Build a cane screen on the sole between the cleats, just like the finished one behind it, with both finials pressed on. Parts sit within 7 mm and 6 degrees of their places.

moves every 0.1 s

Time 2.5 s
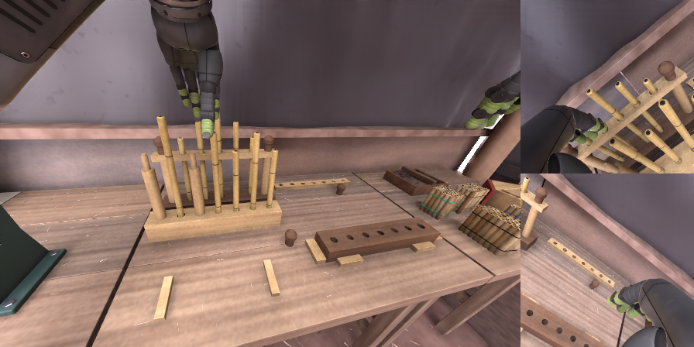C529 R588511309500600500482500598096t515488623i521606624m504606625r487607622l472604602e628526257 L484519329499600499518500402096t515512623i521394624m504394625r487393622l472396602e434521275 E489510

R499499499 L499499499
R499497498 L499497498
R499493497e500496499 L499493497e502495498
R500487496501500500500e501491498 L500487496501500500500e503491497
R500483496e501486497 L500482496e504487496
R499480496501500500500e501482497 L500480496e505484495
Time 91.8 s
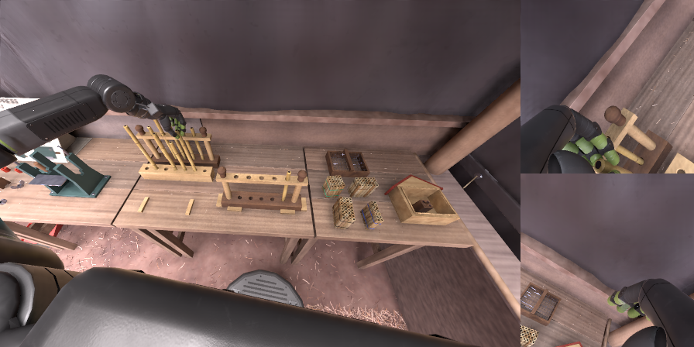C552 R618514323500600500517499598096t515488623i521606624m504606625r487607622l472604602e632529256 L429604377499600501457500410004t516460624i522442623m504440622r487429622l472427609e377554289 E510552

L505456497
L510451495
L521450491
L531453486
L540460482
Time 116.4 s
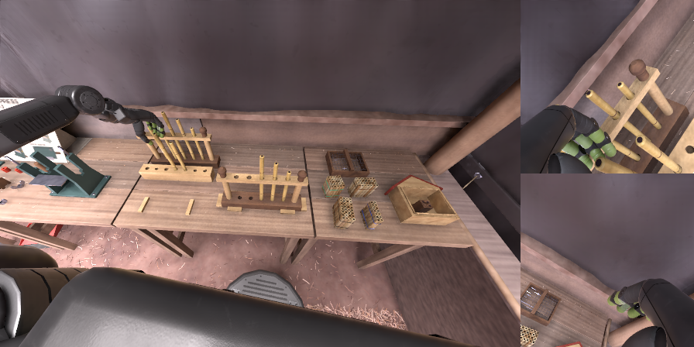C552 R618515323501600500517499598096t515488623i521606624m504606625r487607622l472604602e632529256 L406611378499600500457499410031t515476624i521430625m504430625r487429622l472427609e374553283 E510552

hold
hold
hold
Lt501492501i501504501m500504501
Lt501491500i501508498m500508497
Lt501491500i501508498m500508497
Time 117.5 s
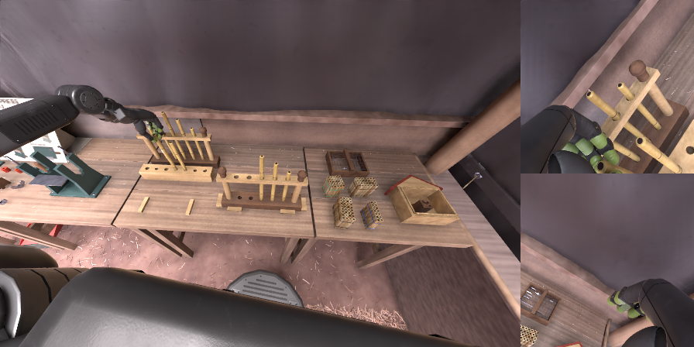C552 R618515323500600500517499598096t515488623i521606624m504606625r487607622l472604602e632529256 L407610378499600500457499410004t518461624i521441623m504442622r487429622l472427609e374553283 E510552

Lt499485495
Lt498485495
hold
Li499507497
hold
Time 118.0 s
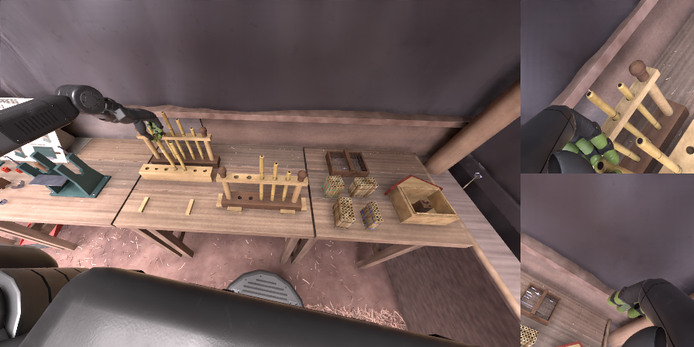C552 R618515323501600500517499598096t515488623i521606624m504606625r487607622l472604602e632529256 L407610378499600500457499410004t517460624i521441623m504441622r487429622l472427609e374553283 E510552

L501494500
L500485500
L501473500
L501463499
L504457495
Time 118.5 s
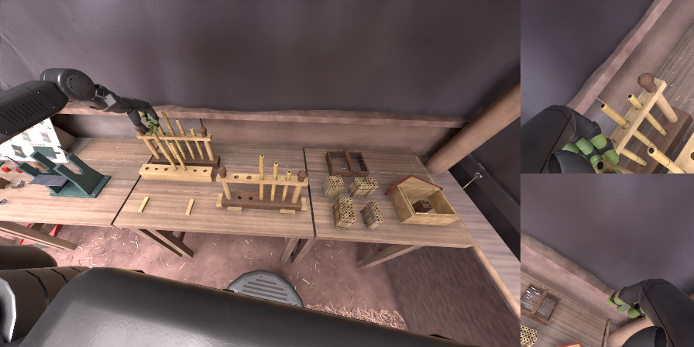C552 R618515323501600500517499598096t515488623i521606624m504606625r487607622l472604602e632529256 L407601378499600500457500410004t517460624i521441623m504441622r487429622l472427609e374552283 E510552

L506459488
L510465478
L515473469
L525479466
L536482470
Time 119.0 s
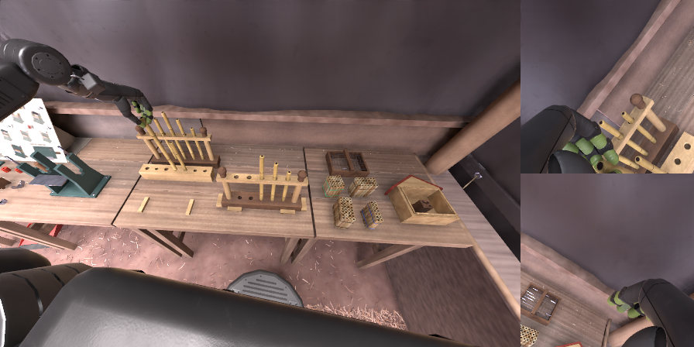C552 R618514323501600500517499598096t515488623i521606624m504606625r487607622l472604602e632529256 L413586367499600501457500410004t517460624i521441623m504441622r487429622l472427609e371551276 E510552

L546481477
L553480483
L557480489e510484522
L559481494
L558482496
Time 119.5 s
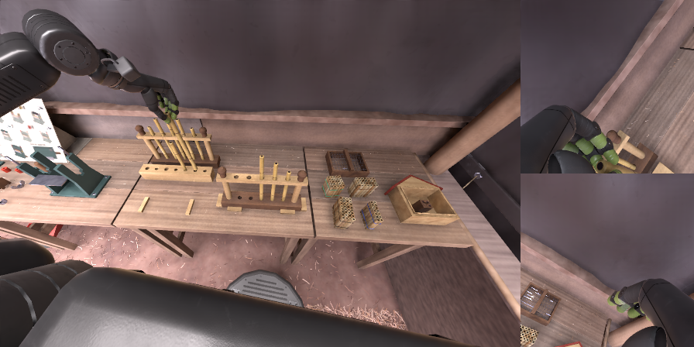C552 R618515323501600500517499598096t515488623i521606624m504606625r487607622l472604602e632529256 L442575359498600500457500410004t517460624i521441623m504441622r487429622l472427609e374546283 E510552

L557484494
L557484493e524476532
L559483495
L559483494
L557483491
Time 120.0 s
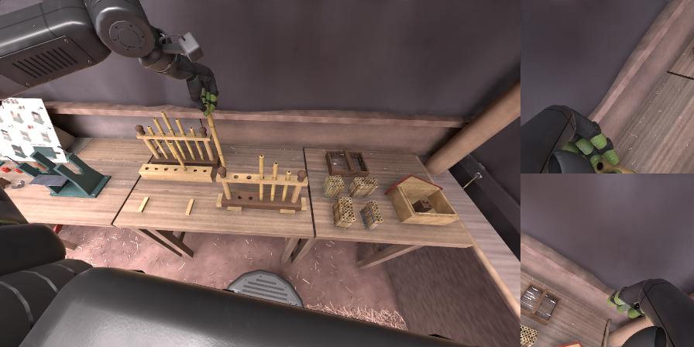C552 R618515323501600500517499598096t515488623i521606624m504606625r487607622l472604602e631529256 L471568356498600500457499410004t517460624i521441623m504441622r487429622l472427609e387534300 E510552

L553483488
L547483485e533476520
L538486479
L528488471
L518495471
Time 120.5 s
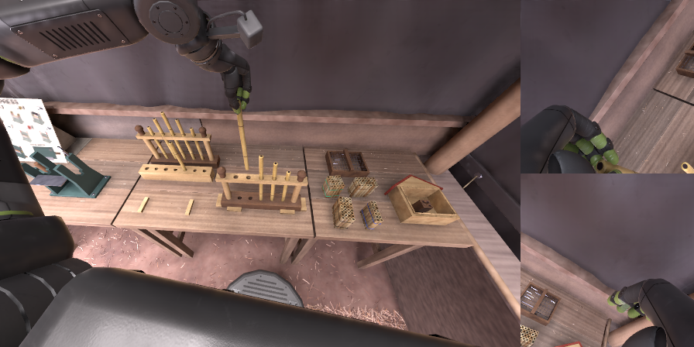C552 R618515323500600500517500598096t515488623i521606624m504606625r487607622l472604602e631529256 L491561346498600500457499410004t517460624i521441623m504441622r487429622l472427609e401524309 E510552

L511501478
L505505489
L501504496
L499501499500501500500
hold
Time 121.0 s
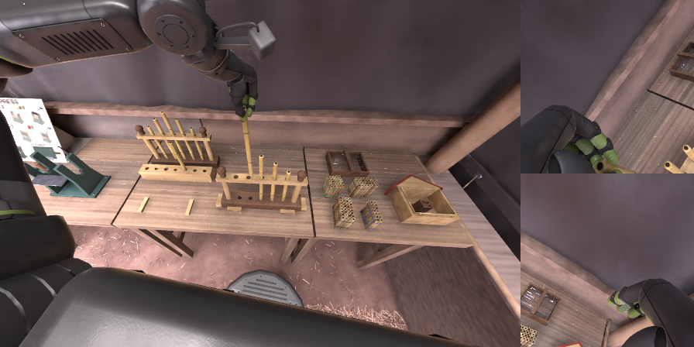C552 R618515323500600500517499598096t515488623i521606624m504606625r487607622l472604602e631529256 L494562342498600500456500410004t517460624i521441623m504441622r487429622l472427609e403523310 E510552

hold
hold
hold
L498500499
L497500499
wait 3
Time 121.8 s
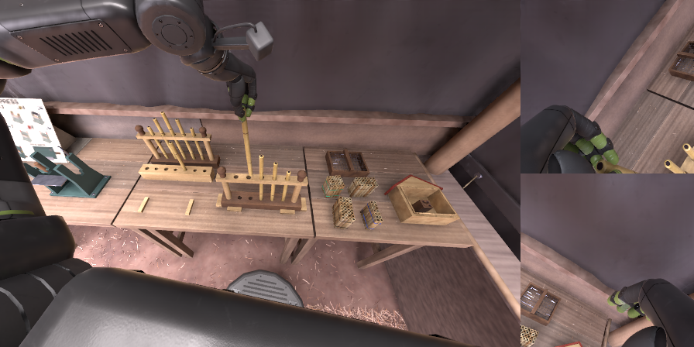C552 R618515323500600500517499598096t515488623i521606624m504606625r487607622l472604602e631529256 L493563342498600500456500410004t517460624i521441623m504441622r487429622l472427609e403523310 E510552

L494500499
L491503498
L492506498
L496509499
L499512500
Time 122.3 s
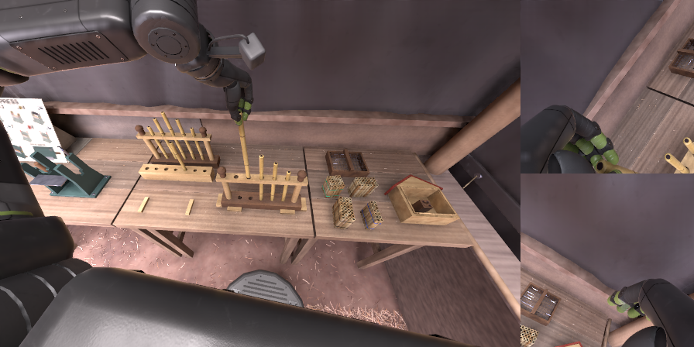C552 R618515323500600500517499598096t515488623i521606624m504606625r487607622l472604602e631529256 L491566342498600500456500410004t517460624i521441623m504441622r487429622l472427609e401525309 E510552

L500516502
L501526502500500501500e503507505
L502535503499500502500e504508507
L503542501499500502500
L503545500499500502500
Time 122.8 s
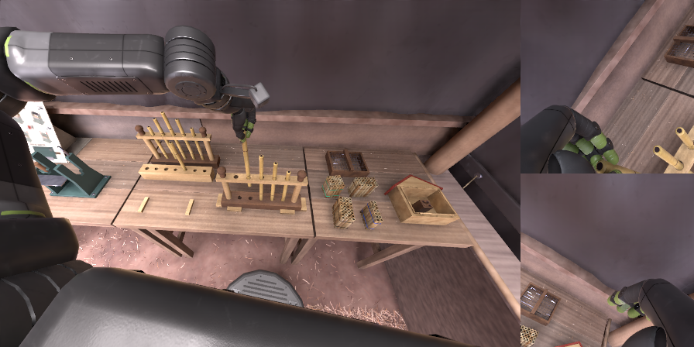C552 R618515323500600500517499598096t515488623i521606624m504606625r487607622l472604602e631529256 L492582343496600499456497410004t517460624i521441623m504441622r487429622l472427609e402529312 E510552

L502546499
L500545499
L499538499e504517507
L499528499e504512505
L499522499e504510504
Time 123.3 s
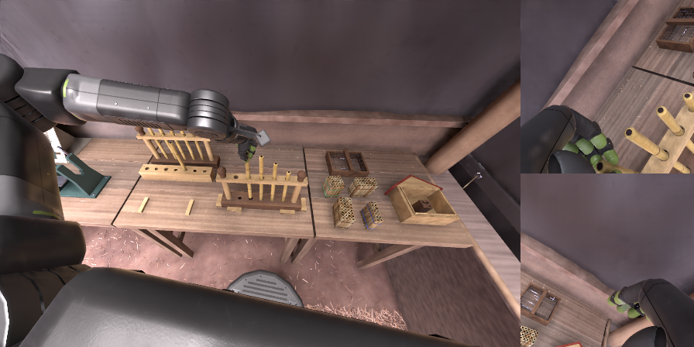C552 R618515323500600500517499598096t515488623i521606624m504606625r487607622l472604602e631529256 L493601343495600499456497410004t517460624i521441623m504441622r487429622l472427609e404538317 E510552

L499521499
L499519500
L500517500
L500511500
hold
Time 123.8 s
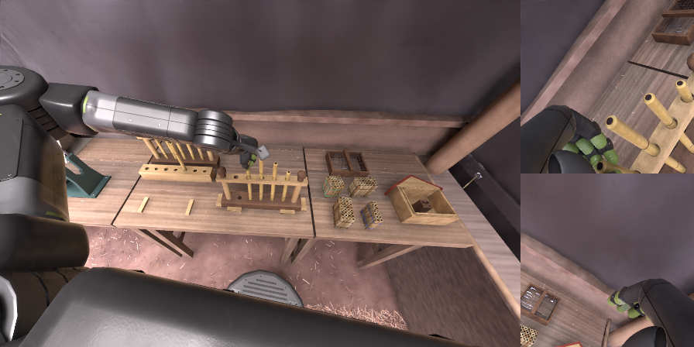C552 R618515323500600500517500598096t515488623i521606624m504606625r487607622l472604602e631529256 L493609344495600499456497410004t517460624i521441623m504441622r487429622l472427609e405543318 E510552

L499500499
hold
hold
Lt497507500i499496500m500496500
Lt498505499m501496499
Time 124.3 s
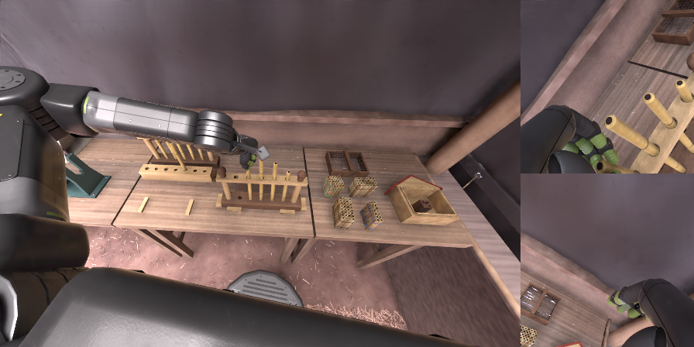C552 R618515323500600500517499598096t515488623i521606624m504606625r487607622l472604602e631529256 L493610344495600499456497410007t516462624i521440623m504440622r487429622l472427609e405543318 E510552

Lt500504499
Lt500506499i499496499m501496499
Lt498510500i500496500m500494501
Lt496509501i501493501m499493503
Lt497505501i501493502m499494503
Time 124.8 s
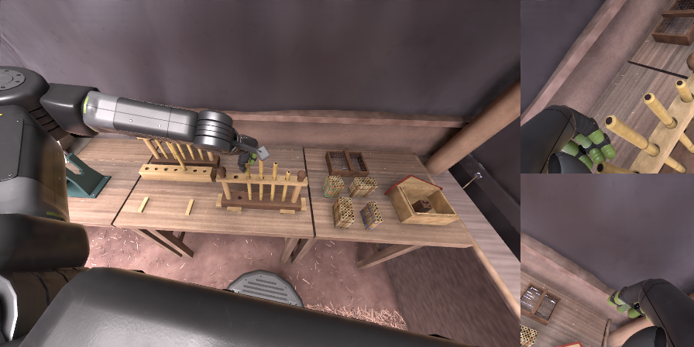C552 R618515323500600500517499598096t515488623i521606624m504606625r487607622l472604602e631529256 L493610344495600499456497410026t513473624i521432623m504431623r487429622l472427609e405543318 E510552

Lm499496502
Li500497501m500497502
hold
Li500499501
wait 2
L499491501t503503500i500502500m500503500
L500483502
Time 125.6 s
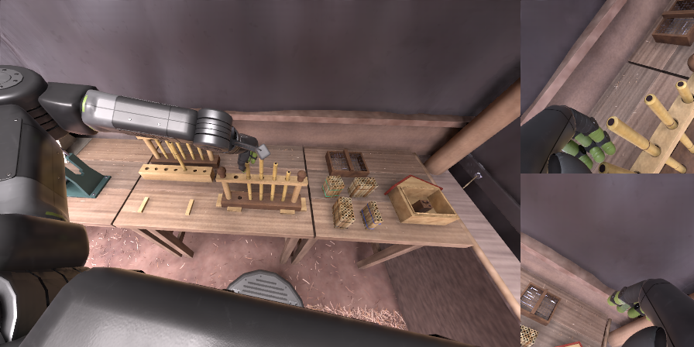C552 R618515323500600500517500598096t515488623i521606624m504606625r487607622l472604602e631529256 L493608344495600499456497410031t514475624i521429625m504429625r487429622l472427609e405543318 E510552

L500473502t502502500i500502500m500502500
L499470500e499482495
L495474501
L489483503
L477492509
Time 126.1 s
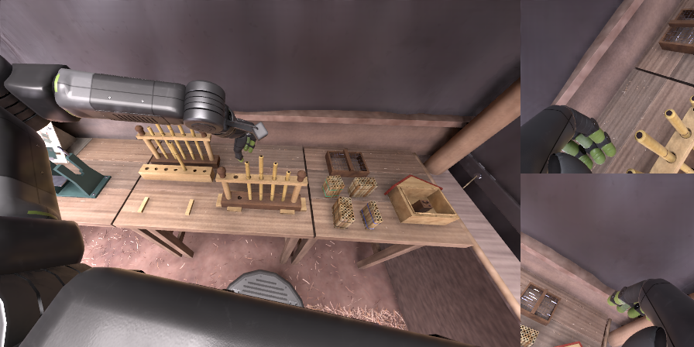C552 R618515323500600500517499598096t515488623i521606624m504606625r487607622l472604602e631529256 L491597345495600499456497410031t515476624i521430625m504430625r487429622l472427609e403537316 E510552

L465497515
L454502519500499499500
L448505520
L446506521501500499500e467514468
L445505522e471511468
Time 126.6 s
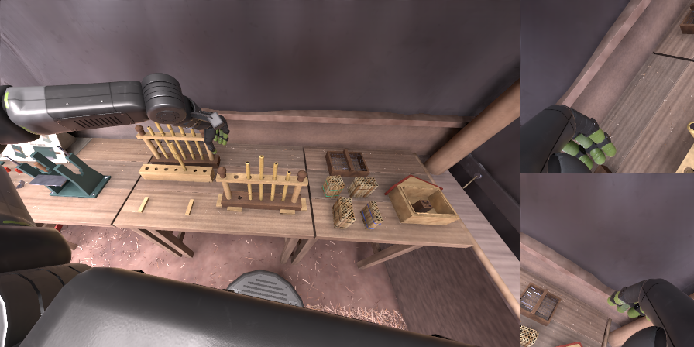C552 R618515323500600500517499598096t515488623i521606624m504606625r487607622l472604602e632529256 L468598356496600499457498410031t515476624i521430625m504430625r487429622l472427609e387543303 E510552

L448505522
L449506522
L450508523500500499500
L450508523
L450508523501500499500
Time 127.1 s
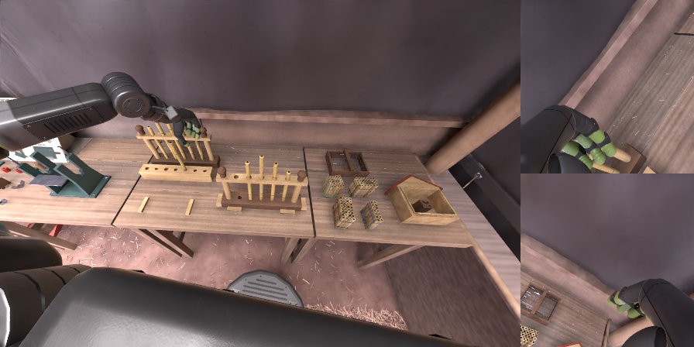C552 R618515323500600501517499598096t515488623i521606624m504606625r487607622l472604602e632529256 L443602367498600499456498410031t515476624i521430625m504430625r487429622l472427609e377548290 E510552

L450509521
L450513520
L453516519501499500500e497502493
L462518516e499503499
L472519513501500500500e500503500
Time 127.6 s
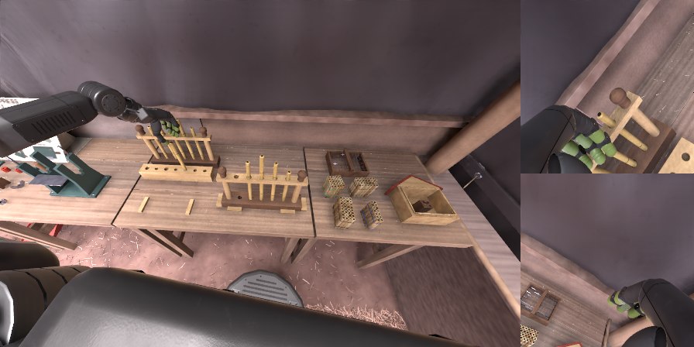C552 R618514323500600500517499598096t515488623i521606624m504606625r487607622l472604602e632529256 L420610377498600500457500410031t515476624i521430625m504430625r487429622l472427609e375551286 E510552

L485522506
L494523502
L499521500
L500517500
L500509499
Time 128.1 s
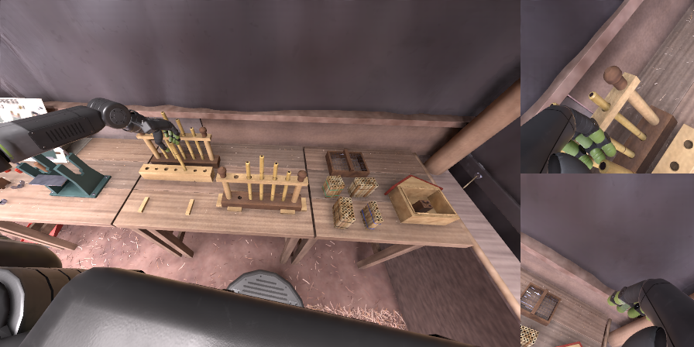C552 R618514323500600500517499598096t515488623i521606624m504606625r487607622l472604602e632529256 L417621378498600500457500410031t515476624i521430625m504430625r487429622l472427609e376553287 E510552

L500503499
hold
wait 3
L502499499
hold
hold
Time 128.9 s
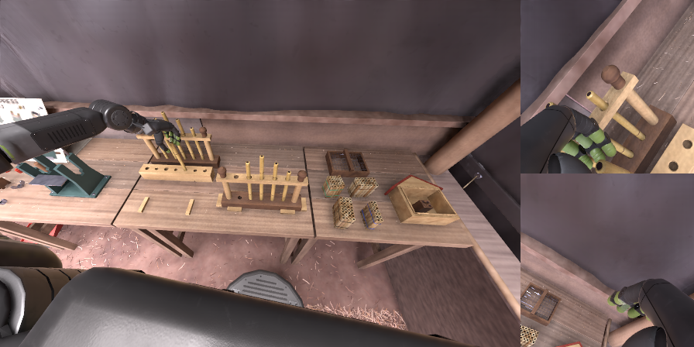C552 R618514323500600500517499598096t515488623i521606624m504606625r487607622l472604602e632529256 L418621378498600501457500410031t515476624i521430625m504430625r487429622l472427609e376554288 E510552

hold
Lt501492500i500504500m500504500
Lt500491500i501508498m500508497
Lt500491500i501508498
Lt501490499i501508498m500508497
Lt502489499i500506499m500507498
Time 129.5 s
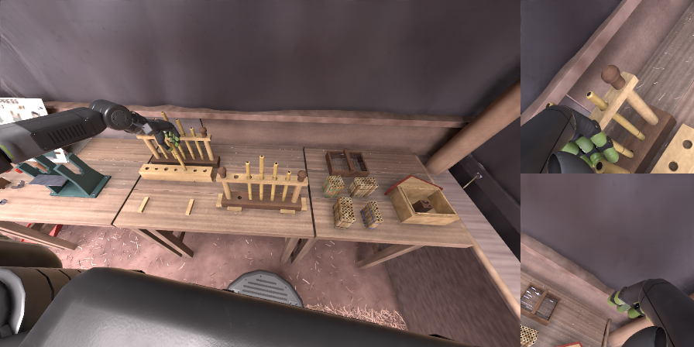C552 R618514323500600500517499598096t515488623i521606624m504606625r487607622l472604602e632529256 L418621378498600501457500410010t516464624i522440623m504439622r487429622l472427609e376554288 E510552

Lt502489498i500506499m500506498
Lt502488497i499506498m500506497
Lt501485495i499507497m500507496
Lt500485495
Lt499485495
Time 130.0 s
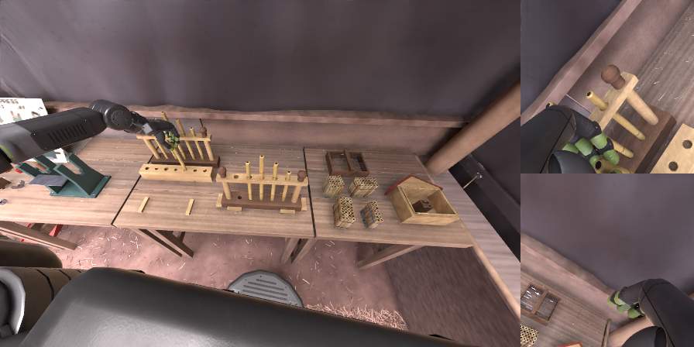C552 R618514323500600500517499598096t515488623i521606624m504606625r487607622l472604602e632529256 L418621378498600501457500410004t517460624i522441623m503442621r487429622l472427609e376554288 E510552

Lt498485495m501506497
Lt497484494
hold
L501494499
L502486499
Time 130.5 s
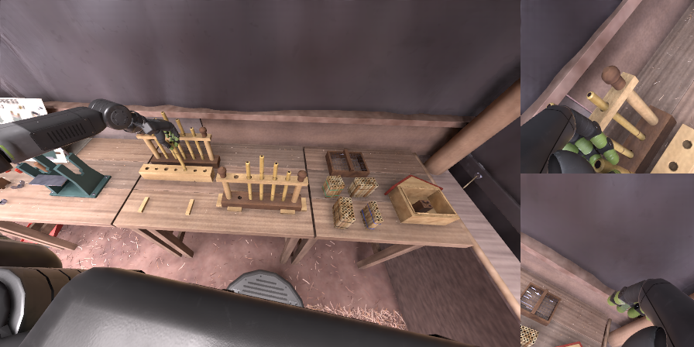C552 R618514323500600500517499598096t515488623i521606624m504606625r487607622l472604602e632529256 L418620378498600501457500410004t516460624i522441623m503440622r487429622l472427609e376553288 E510552

L502474499
L501463499
L504457497
L511455495
L520456491
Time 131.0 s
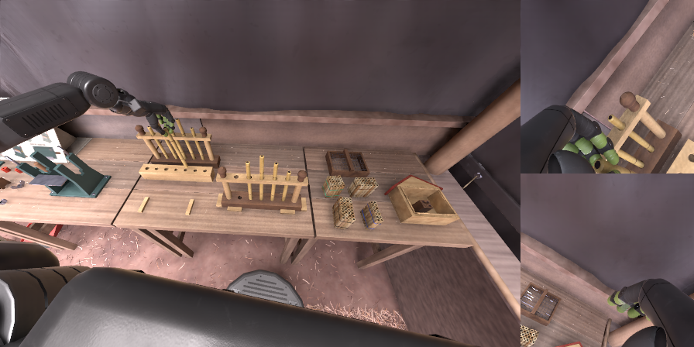C552 R618514323501600500517499598096t515488623i521606624m504606625r487607622l472604602e632529256 L421601377498600501457500410004t516460624i522441623m503440622r487429622l472427609e375551286 E510552

L530457486e502489502
L539460483e504486505
L545465482
L548468482
L548471481
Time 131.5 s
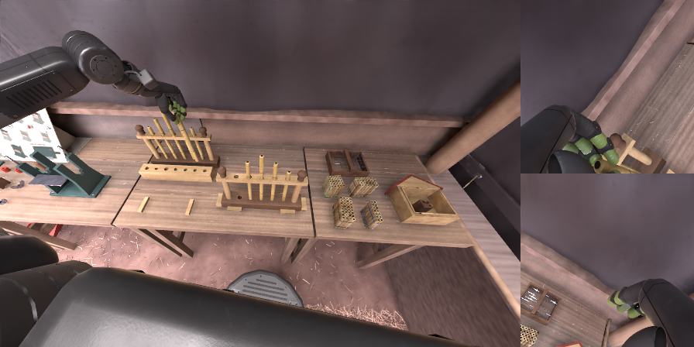C552 R618514323500600500517499598096t515488623i521606624m504606625r487607622l472604602e631529256 L441583369498600501457500410004t515459624i522441623m503440622r487429622l472427609e377545289 E510552

L548473481
L548473479e515479517
L547473479
L547474480
L546476479
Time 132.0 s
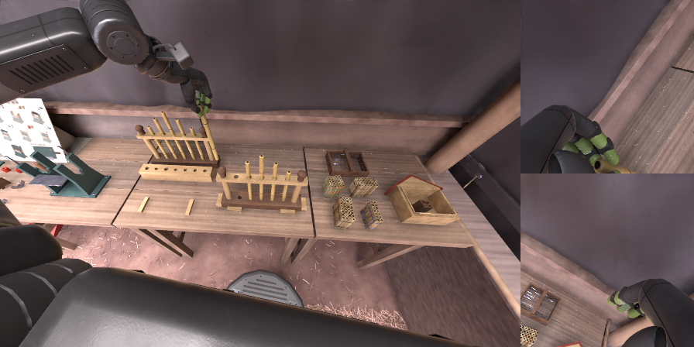C552 R618514323500600500517499598096t515488623i521606624m504606625r487607622l472604602e631529256 L465571359498600501457500410004t515459624i522441623m503440622r487429622l472427609e385535297 E510552

L544475476
L537478473
L530483470e515479506
L521495472
L514508477
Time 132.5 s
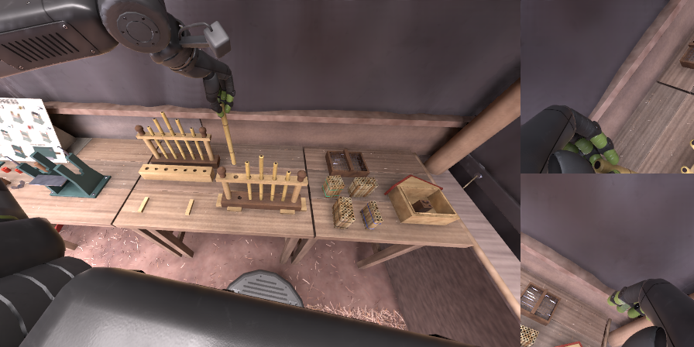C552 R618515323500600500517499598096t515488623i521606624m504606625r487607622l472604602e631529256 L481564346498600501457500410004t515459624i522441623m503440622r487429622l472427609e393525303 E510552

L508519486
L503522494
L500517498
L498508499
hold
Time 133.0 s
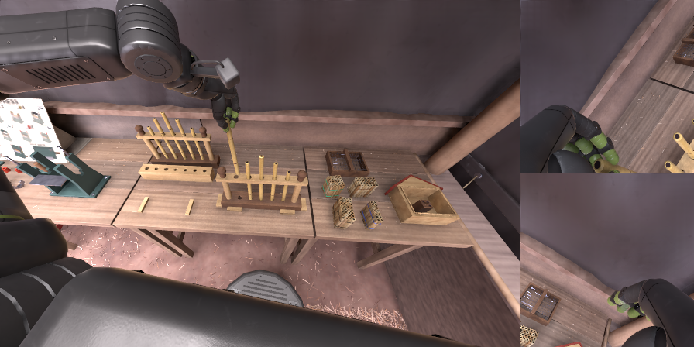C552 R618515323500600500517500598096t515488623i521606624m504606625r487607622l472604602e631529256 L483571343498600501457500410004t515459624i522441623m503440622r487429622l472427609e394528304 E510552

L499499499
hold
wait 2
L498500500
hold
hold
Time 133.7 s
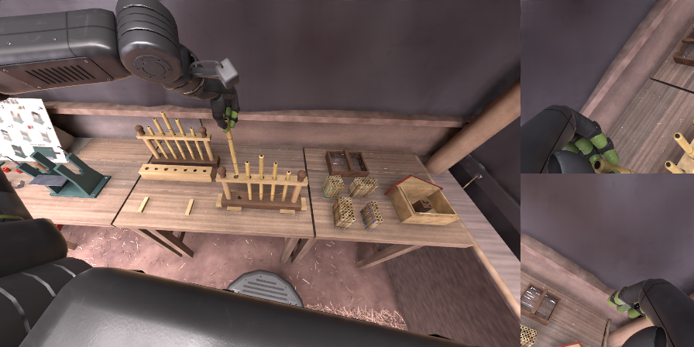C552 R618515323500600500517499598096t515488623i521606624m504606625r487607622l472604602e631529256 L482572344498600501457500410004t515459624i522441623m503440622r487429622l472427609e393528304 E510552

hold
L495501500
L492503500
L493507500
L496509500
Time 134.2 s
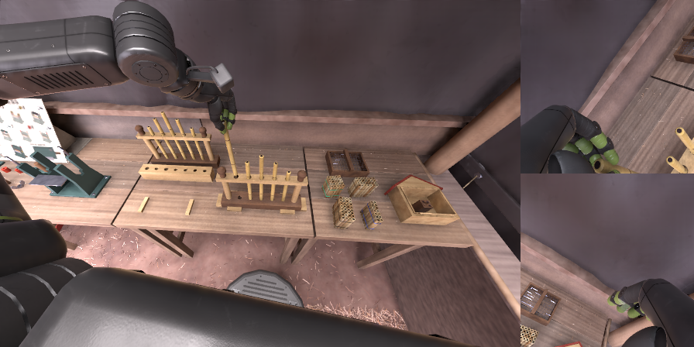C552 R618515323500600500517499598096t515488623i521606624m504606625r487607622l472604602e631529256 L480574344498600501457500410004t515459624i522441623m503440622r487429622l472427609e392529303 E510552

L499510500
L500511499
L501517498
L502523499500500501500
L503533499501500502500e505507508
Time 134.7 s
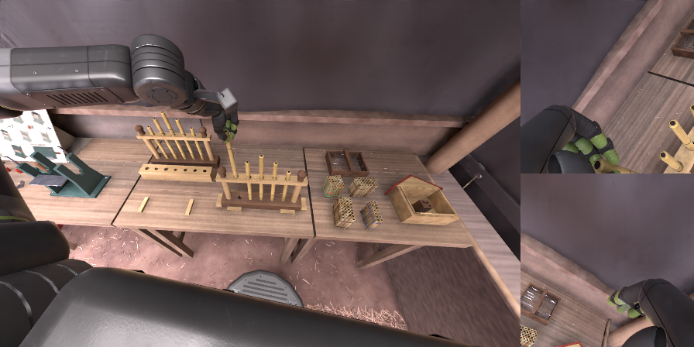C552 R618515323500600501517499598096t515488623i521606624m504606625r487607622l472604602e631529256 L481583344497600501457499410004t515459624i522441623m503440622r487429622l472427609e392533305 E510552

L504540499501500502500e509509511
L503544499501500502500e506513511
L501544499e507518511
L501543499e506519510
L501539499
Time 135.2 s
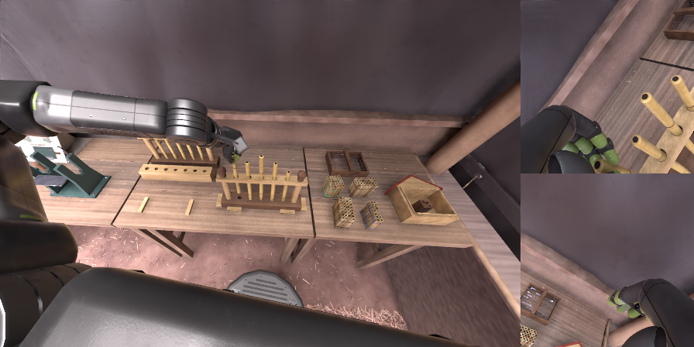C552 R618515323500600500517499598096t515488623i521606624m504606625r487607622l472604602e631529256 L483605344495600501457499410004t515459624i522441623m503440622r487429622l472427609e395539310 E510552

L500532499
L499524499
L499520499
L499519499
L498518500
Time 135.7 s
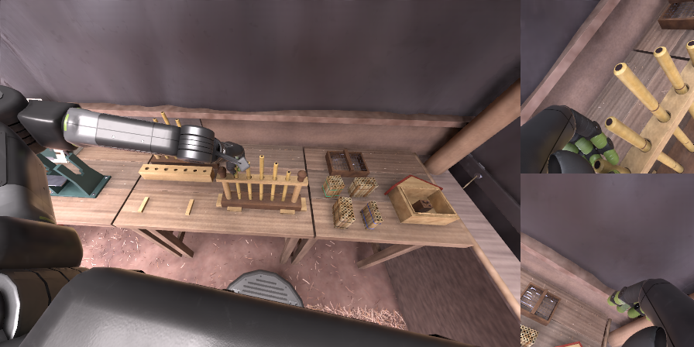C552 R618515323500600500517499598096t515488623i521606624m504606625r487607622l472604602e631529256 L483617344495600502457499410004t515459624i522441623m503440622r487429622l472427609e396547312 E510552

L498515500
L498509499
L499503499
hold
hold
Lt497507500i499496500m500496499
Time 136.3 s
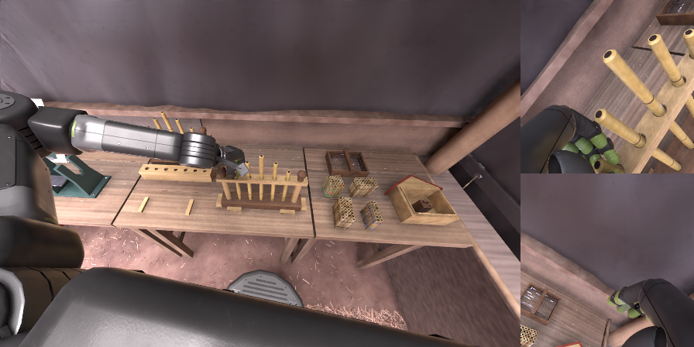C552 R618515323500600500517499598096t515488623i521606624m504606625r487607622l472604602e631529256 L482620344495600502457499410004t515459624i522442623m503440622r487429622l472427609e396549313 E510552

Lt498505499m501496499
Lt499504499
Lt500507499i499496499m501496499
Lt498510501i500496500m500494502
Lt497509501i500493502m500493503
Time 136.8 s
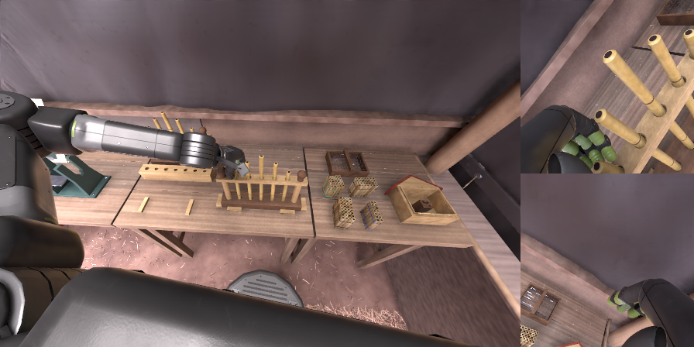C552 R618515323500600500517499598096t515488623i521606624m504606625r487607622l472604602e631529256 L482620344495600502457499410018t513468623i520436622m504434621r487429622l472427609e396549313 E510552

Li501492502m500494503
Lm500495502
Lt499500500i500495501m500497502
hold
hold
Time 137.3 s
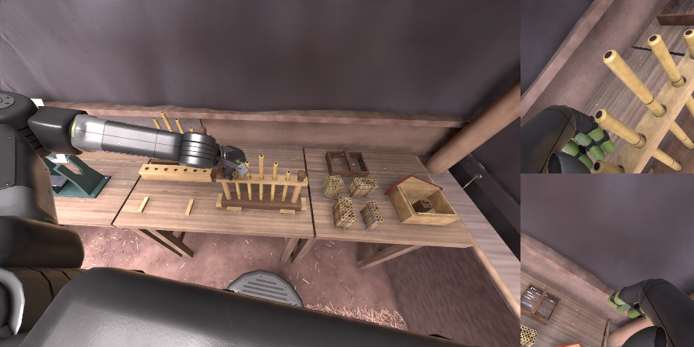C552 R618515323500600500517499598096t515488623i521606624m504606625r487607622l472604602e631529256 L482620344495600502457499410032t510473624i521426625m504426625r487429622l472427609e396549313 E510552

L500492501t505509500i500497500m500497500r500494500l500494500e501492500
L501483502t505515500i500492500m500492500r500488500l500488500
L501473502t504519500i500487500m500487500r500484500l500484500
L499468500t501519500i500484500m500483500r500482500l501487499
L492465498t500519500i500483500m500482500r500482500l501488497
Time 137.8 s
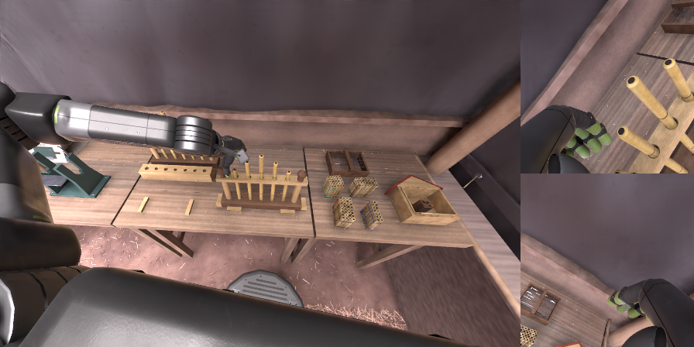C552 R618514323500600500517500598096t515488623i521606624m504606625r487607622l472604602e631529256 L482610345495600502457499410069t515495624i521411625m504411626r487410622l473410609e396544312 E510552

L483465496500499500500t500516500i500486500m500485500r500485500l500490496
L469468495500497500500l499492497
L458471494499496499500i500496500l499495498e465497461
L451476492499496499500l500497499e461504453
L449478491499496499500e463512450
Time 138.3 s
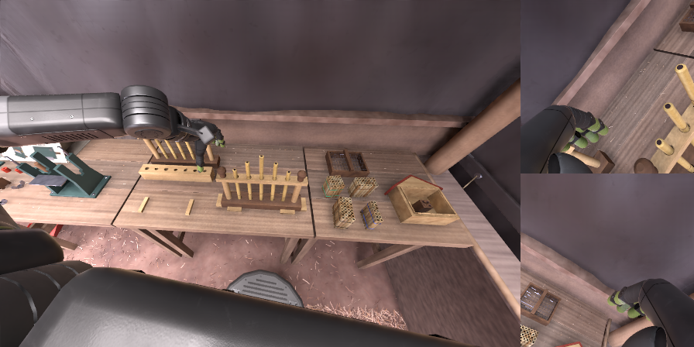C552 R618515323500600500517499598096t515488623i521606624m504606625r487607622l472604602e631529256 L465595342496600501462500408094t515508624i521399625m504399626r487399622l472400605e382541296 E510552

L449480491499496499500e467518449
L449479492500496499500
L451484492500496499500
L456490494499497499500
L467497496499497500500
